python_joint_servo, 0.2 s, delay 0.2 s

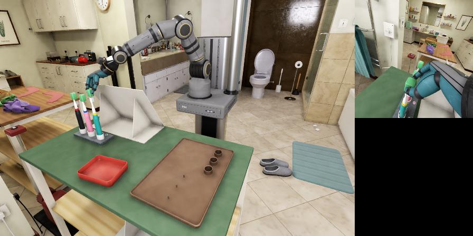R joints 4 29 -37 92 -1 18 72, 534 -345 267, 56 -1 -83, -1 -100 0, 9, tips 13 24 104, 13 53 105, 6 37 53. Torso joints 582. Base. Camera 1044 420 507, -78 -46 -43, -49 87 -4
arm.servo_j([0.078, 0.508, -0.649, 1.613, -0.014, 0.308, 1.261])
arm.gripper.move(0.009)
arm.move_thumb(0.013, 0.024, 0.104)
arm.move_index(0.013, 0.053, 0.105)
arm.move_middle(0.006, 0.037, 0.053)
torso.move(0.582)
base.move(0.000, 0.000, 0.000)

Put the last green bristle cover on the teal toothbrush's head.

arm.servo_j([0.061, 0.525, -0.664, 1.632, -0.023, 0.270, 1.272])
arm.gripper.move(0.000)
arm.move_thumb(0.014, 0.035, 0.101)
arm.move_index(0.015, 0.043, 0.101)
arm.move_middle(0.006, 0.037, 0.054)
